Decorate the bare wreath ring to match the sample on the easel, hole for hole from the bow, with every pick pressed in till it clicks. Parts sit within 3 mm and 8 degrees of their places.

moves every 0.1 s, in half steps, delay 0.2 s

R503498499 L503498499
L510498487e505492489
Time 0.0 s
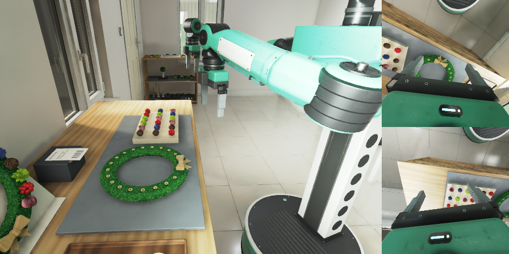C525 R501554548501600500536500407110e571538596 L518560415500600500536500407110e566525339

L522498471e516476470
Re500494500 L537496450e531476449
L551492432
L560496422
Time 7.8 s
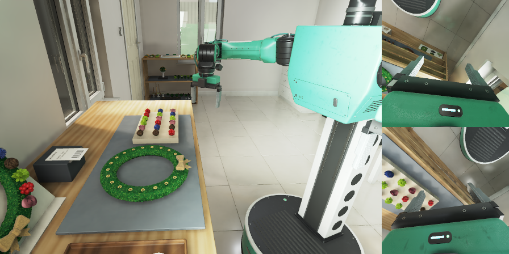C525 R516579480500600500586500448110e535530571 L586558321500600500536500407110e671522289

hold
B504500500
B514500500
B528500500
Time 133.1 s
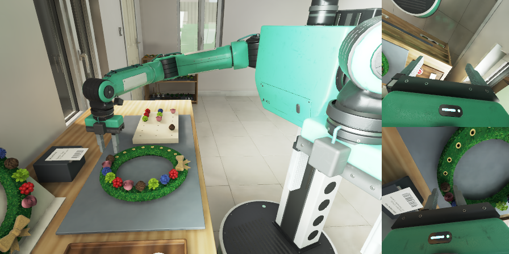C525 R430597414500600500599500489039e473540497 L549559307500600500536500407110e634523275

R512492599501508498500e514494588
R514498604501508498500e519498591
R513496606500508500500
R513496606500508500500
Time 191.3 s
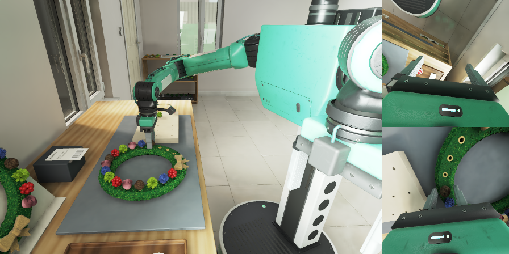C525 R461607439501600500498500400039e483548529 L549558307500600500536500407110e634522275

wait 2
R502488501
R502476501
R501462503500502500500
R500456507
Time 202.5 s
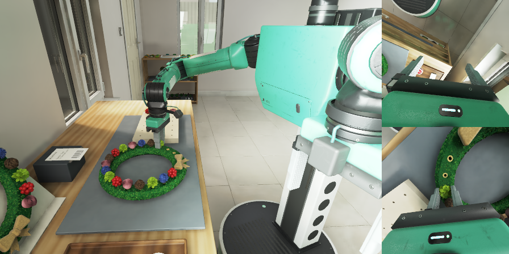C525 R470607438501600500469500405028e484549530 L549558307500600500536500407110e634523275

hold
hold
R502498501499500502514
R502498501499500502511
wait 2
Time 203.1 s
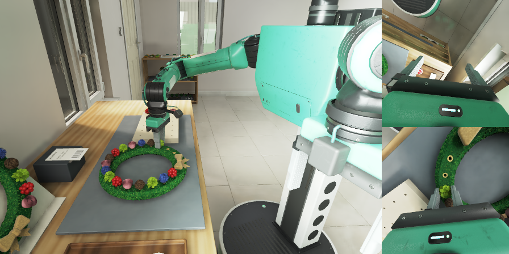C525 R470607438501600500469500405038e483549529 L549558307500600500536500407110e634522275

hold
hold
R501486503
R501474503
R501462503
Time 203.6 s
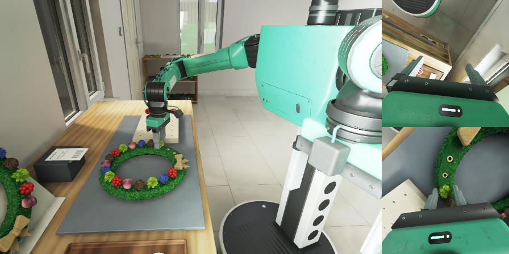C525 R470607438500600500469500405039e484549530 L549558307500600500536500407110e634522275

R499456506
R493454524500504500500
R487460544500506500500
R480474567500506500500
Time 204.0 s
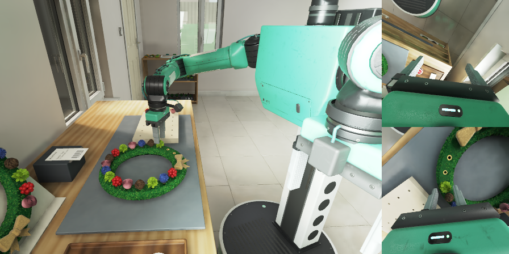C525 R470600438500600500469500405039e483546530 L549558307500600500536500407110e634522275

R474486585501506498500e532476566
R472494595500508500500e540476573
R473498598500508500500e544480574
R473502598500508500500e545484568
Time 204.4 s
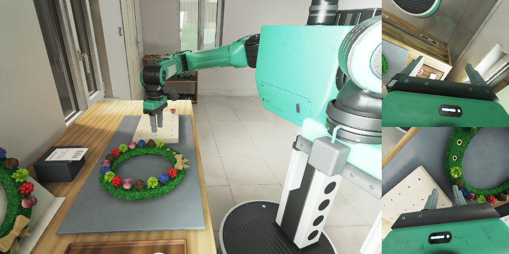C525 R465594451501600500464500407039e488542541 L549558307500600500536500407110e634522275

R470500599500508500500
R469498601500510500500
R469496601500510500500
R469496601500508500500
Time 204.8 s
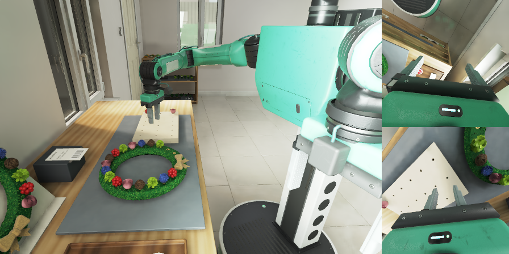C525 R459595471500600500459500409039e498538556 L549558307500600500536500407110e634523275

R468496602500508500500
R470498603502510501500
R471500602502510501500
R470496599500508500500
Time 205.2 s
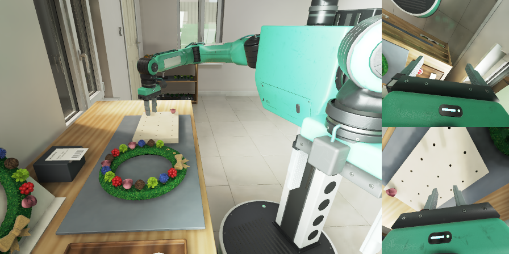C525 R452594495501600499452500412039e511533569 L549558307500600500536500407110e634523275

R468494598500508500500
R470500592500508500500
R473508587502508501500
R478520574502506501500
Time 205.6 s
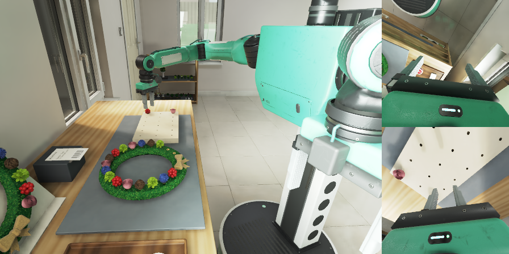C525 R446594513501600499447500415039e517530574 L549558307500600500536500407110e634523275

R483532558502506501500e507494504
R492544533
R499546513500502500500
R503542502
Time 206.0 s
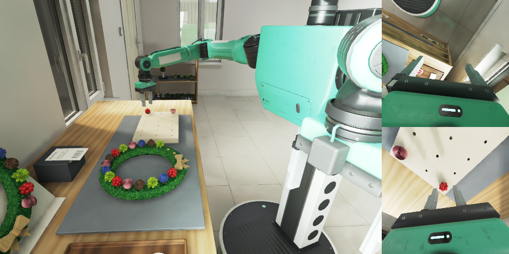C525 R441598529501600500443500418039e520529576 L549558307500600500536500407110e634522275

R503532499
R501522498
R501514498
hold
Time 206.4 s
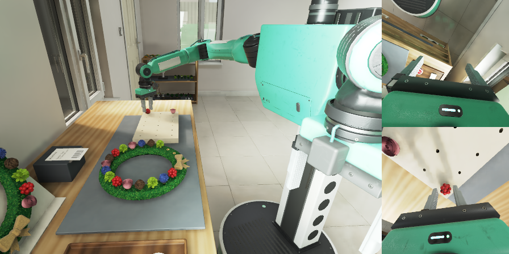C525 R440607531501600500442500418039e519530575 L549558307500600500536500407110e634522275

R503500499
hold
R502498501
hold
hold
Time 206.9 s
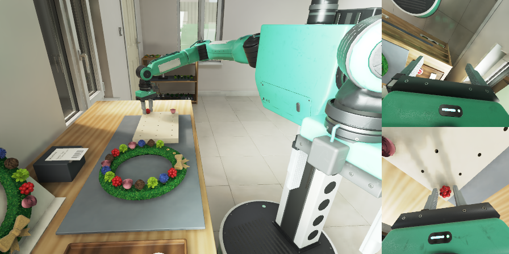C525 R440609531501600500442500418039e519531575 L549558307500600500536500407110e634522275

hold
hold
R501498498
R502498497
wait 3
R502498501500500500461
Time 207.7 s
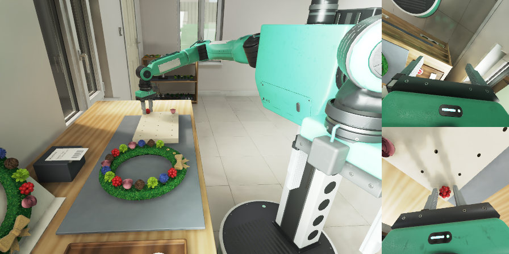C525 R440609530501600500442500418039e519531575 L549558307500600500536500407110e634522275

hold
hold
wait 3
R503490499
R503480499
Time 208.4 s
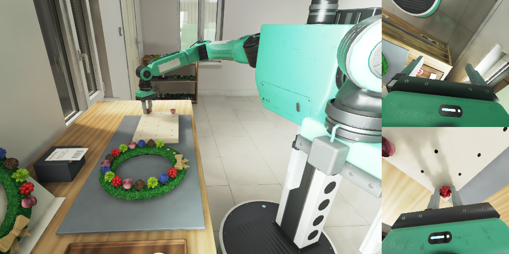C525 R440609530501600500442500418028e519531575 L549558307500600500536500407110e634522275

R503468499
R503462499
R502452497
R505446491
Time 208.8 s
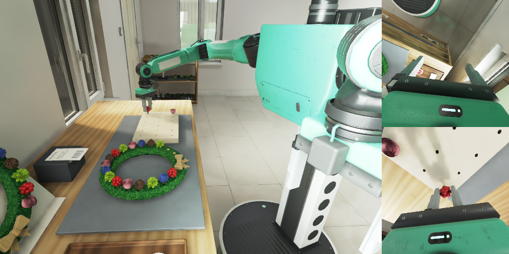C525 R440605530501600500442500418028e519530575 L549558307500600500536500407110e634522275

R513446471
R523456446
R531474423
R536490410
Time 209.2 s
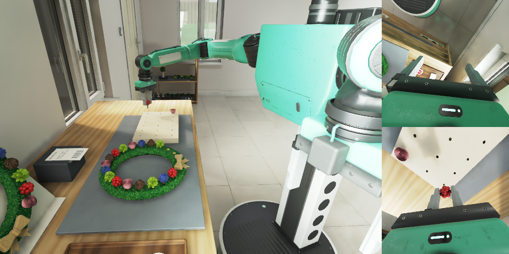C525 R443594524501600500442500418028e520529576 L549558307500600500536500407110e634522275

R541498403e469508478
R541500403
R542498401
R542498401
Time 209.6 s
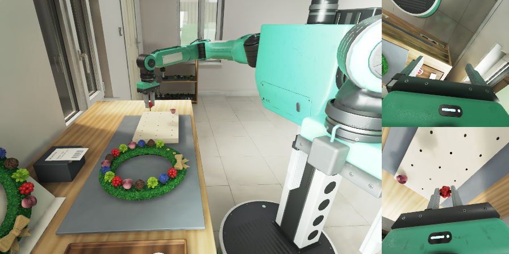C525 R449593507501600500442500418028e516530573 L549558307500600500536500407110e634522275

R539498402
R537500405
R538500404e449516450
R541500403
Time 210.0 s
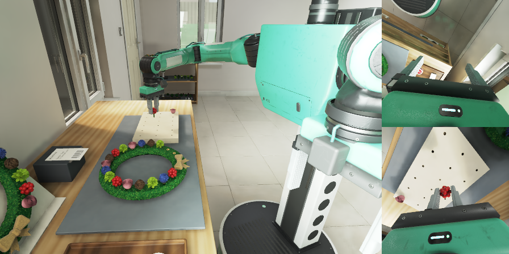C525 R457593486501600500442500418028e508534566 L549558307500600500536500407110e634522275

R542498404
R541498406
R538498406
R536498407
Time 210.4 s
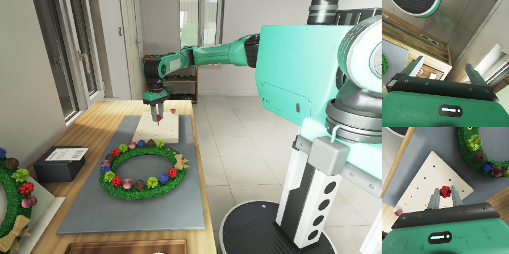C525 R465593466501600500442500418028e497538555 L549558307500600500536500407110e634522275

R534498413e456514426
R532498421
R530502432
R528508440
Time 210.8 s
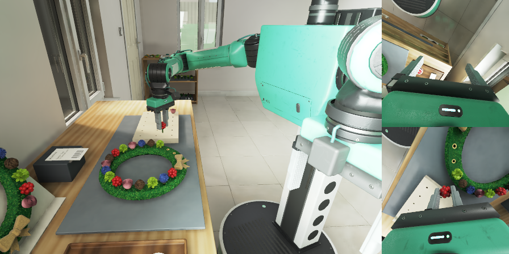C525 R473593445501600500442501418028e485543537 L549558307500600500536500407110e634522275

R524516454
R517524464
R510528480
R504526493
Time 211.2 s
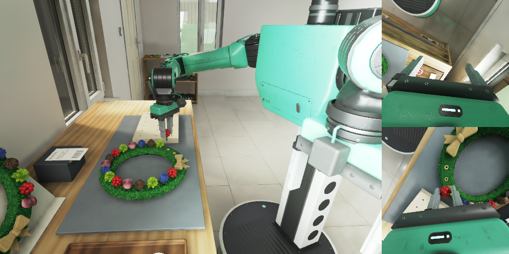C525 R478596434501600500442500418028e482546526 L549558307500600500536500407110e634522275

R502514501
R502504501499500502500
hold
hold
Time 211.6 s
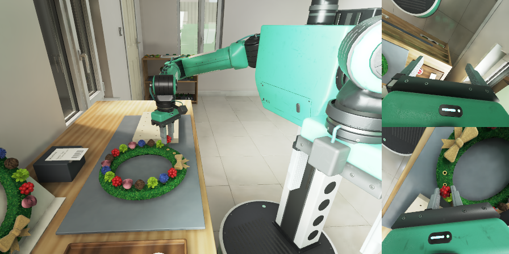C525 R478600433501600500442500418028e482548525 L549558307500600500536500407110e634522275

R501498503
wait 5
R501500503
R500500504
hold
hold
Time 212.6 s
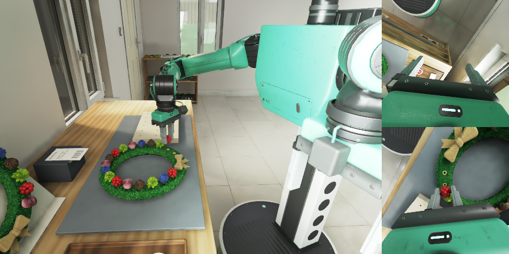C525 R478600433500600500442500418028e482548526 L549558307500600500536500407110e634522275

hold
R502500501
R502504504
R502506504
R501508503
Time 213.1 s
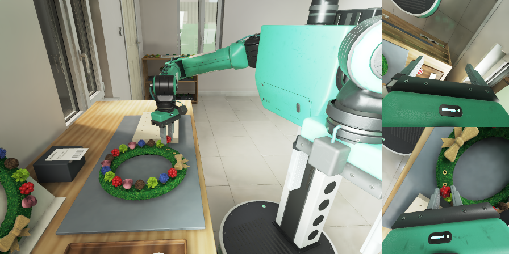C525 R478600433500600500442500418028e482548526 L549558307500600500536500407110e634522275

R501508503
R501510503
R501510503
R501510503
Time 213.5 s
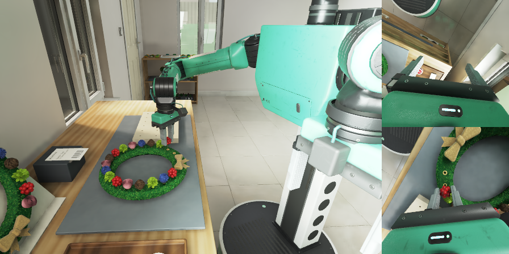C525 R478602433500600500442500418028e482549526 L549558307500600500536500407110e634522275

R502508501
R502508501
R501508503
R501508503
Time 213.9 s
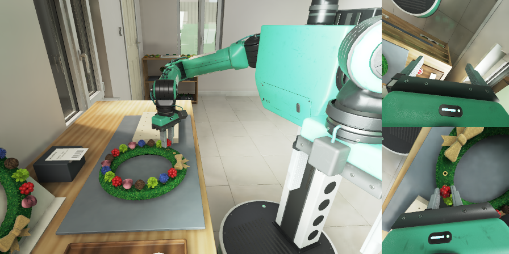C525 R478605433500600500442500418028e483551526 L549558307500600500536500407110e634522275

R502508501
R500508500e498498496
R500508500
R499504502
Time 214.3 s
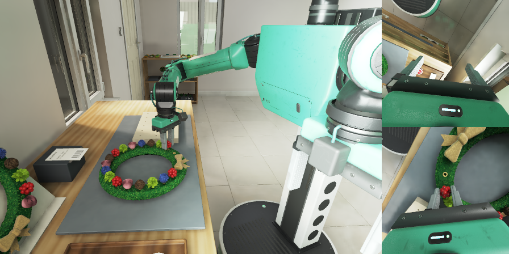C525 R478606433500600500442500418028e483551526 L549558307500600500536500407110e634522275

R501504503
R501504503
hold
hold
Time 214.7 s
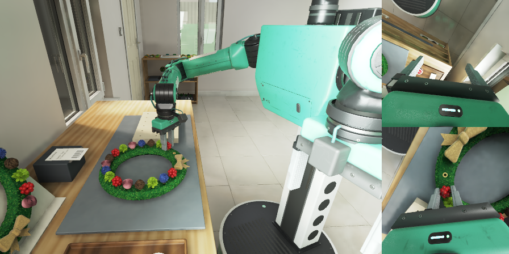C525 R478608433501600500442500418028e483551526 L549558307500600500536500407110e634522275

hold
R502496501
R502494501
hold
R502494501
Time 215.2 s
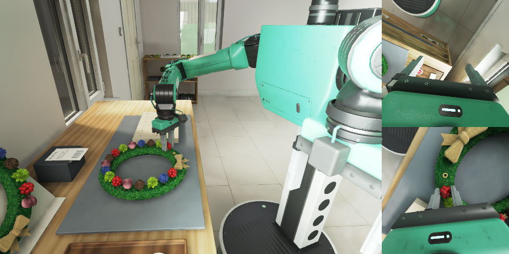C525 R478608433501600500442500418028e483551526 L549558307500600500536500407110e634522275

hold
hold
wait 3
R502498501499500502514
R502498501499500502511
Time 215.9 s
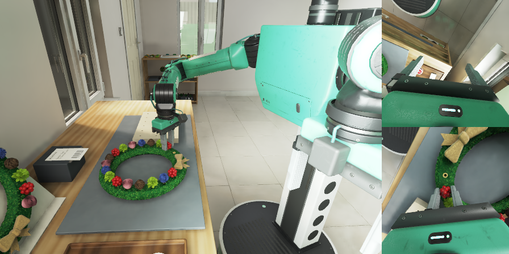C525 R478607433501600500442501418028e483551526 L549558307500600500536500407110e634522275

hold
R501498503
hold
hold
hold
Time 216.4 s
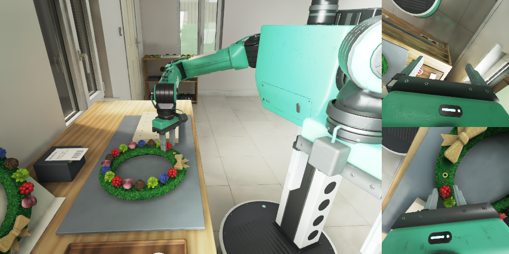C525 R478607433500600500442500418039e483551526 L549558307500600500536500407110e634522275

R502488501
R500476500
R499462502
R500456507500502500500
R502454524500504500500
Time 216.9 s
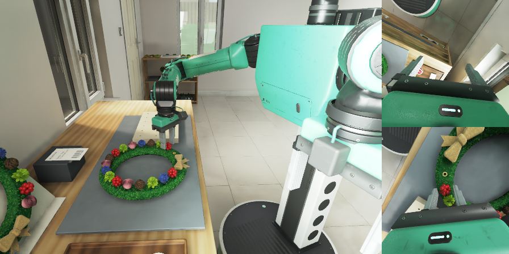C525 R478603433500600500442500418039e482549526 L549558307500600500536500407110e634522275

R501458548500506500500
R501470571500506500500
R500484589500506500500
R499494598500508500500e546474589
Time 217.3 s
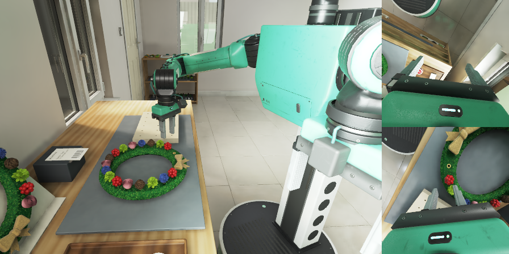C525 R478595440500600500440500420039e483546531 L549558307500600500536500407110e634522275

R499498602500508500500
R497500604501508498500
R496500606501508498500
R498498607500510500500
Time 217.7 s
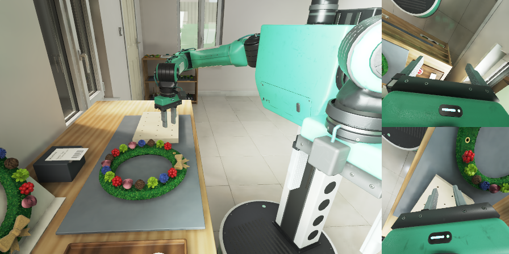C525 R478594460500600500436500423039e493541549 L549558307500600500536500407110e634522275

R500498608500510500500
R502498609500508500500
R500500608500508500500
R497498608500508500500
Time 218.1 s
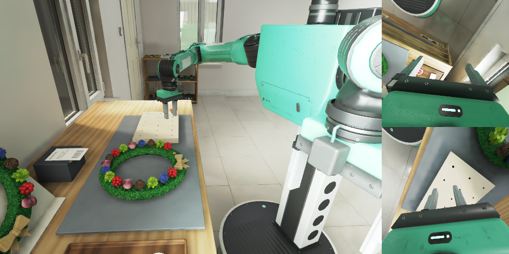C525 R477594482500600499431500428039e509535567 L549558307500600500536500407110e634522275

R496496606500508500500
R497496604500508500500
R499496602500510500500
R499498598502510501500
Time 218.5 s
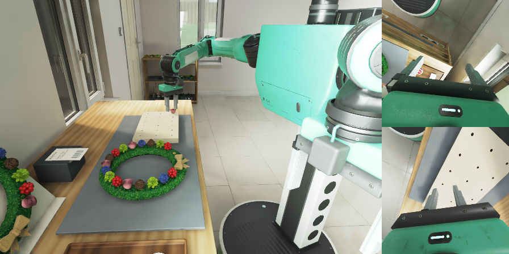C525 R476594505500600499427500432039e527526580 L549558307500600500536500407110e634522275

R499504593502508501500e559476519
R499516582500506500500e546486514
R499530567500506500500
R497542543
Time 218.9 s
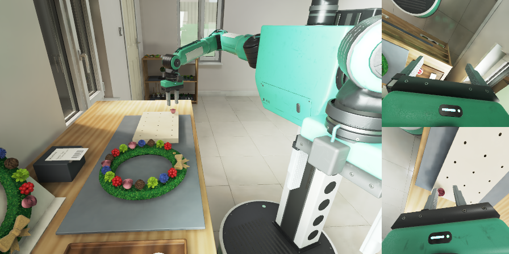C525 R476595525500600499422500437039e542518586 L549558307500600500536500407110e634522275

R499552521501502498500
R501544505
R502536501
R503524499
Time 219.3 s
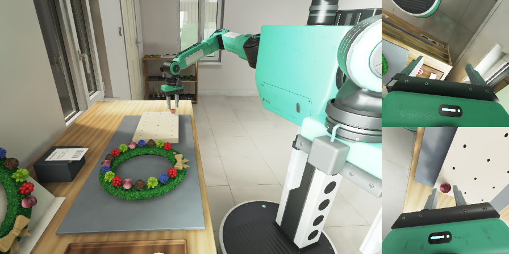C525 R475605533501600499421501439039e544517586 L549558307500600500536500407110e634522275

R503514499
R502506501
R502502501
hold
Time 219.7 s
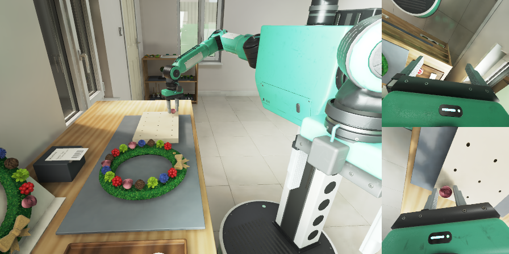C525 R476609533501600499421500439039e543518586 L549558307500600500536500407110e634522275

hold
hold
hold
R503498499
R504498498
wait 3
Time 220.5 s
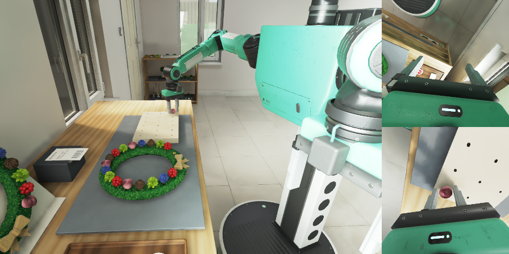C525 R476609533501600499421500439039e543518586 L549558307500600500536500407110e634522275

R502498501500500500461
hold
hold
hold
hold
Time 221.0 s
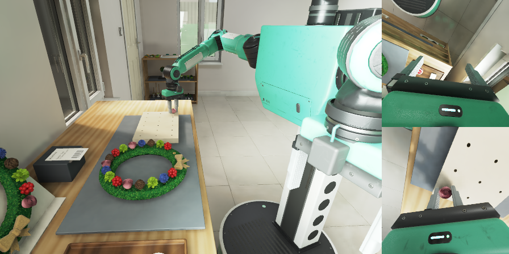C525 R476609533501600499421500439028e543518586 L549558307500600500536500407110e634522275

hold
R501490498
R501482498
R501472498
R501464498
R502454497
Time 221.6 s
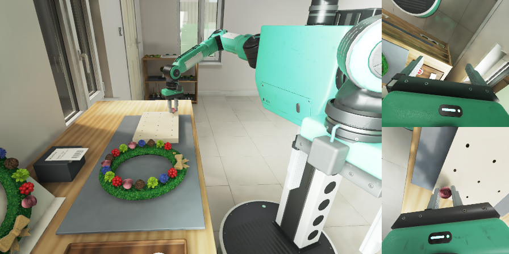C525 R476608533501600500421501439028e543517586 L549558307500600500536500407110e634522275

R502446489
R504446467
R507454443
R507472420
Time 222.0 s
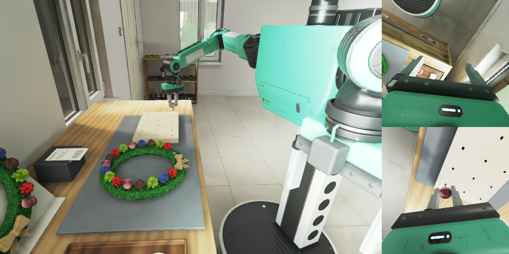C525 R476599531501600499421500439028e545516587 L549558307500600500536500407110e634522275

R508488406
R510498399
R512502395
R512502395499500502500
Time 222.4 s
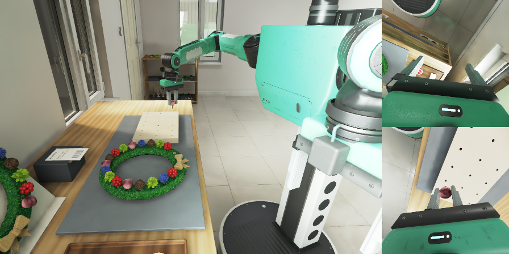C525 R477592513501600500421501439028e533522583 L549558307500600500536500407110e634522275

R514500396
R512498395e416538446
R509498393e410536433
R509498393
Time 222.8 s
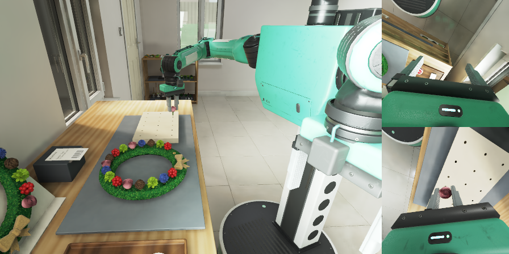C525 R479593494500600500421500439028e521529576 L549558307500600500536500407110e634522275

R510500396
R509498398
R509498398
R511498397
